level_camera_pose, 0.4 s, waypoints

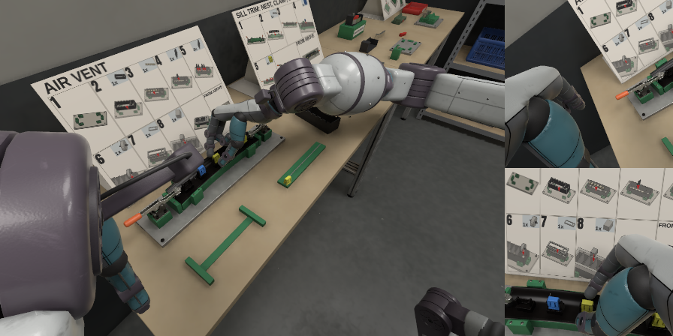R -87 429 463, -38 85 -36, -70 -1 71, 10, tips 22 37 153, 24 80 155, 9 54 92. L -186 309 139, 0 100 0, 78 0 -63, 83, tips 21 14 152, 22 -126 154, 9 -54 93. Camera 493, 0 72 70, 100 0 0
R478607366462585464430499571010t500500500i500500500m500500500 L453577285500600500578500437083t500500500i500500500m500500500

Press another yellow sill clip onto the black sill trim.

R478606365478597485430495571009i500499500 Li500497499
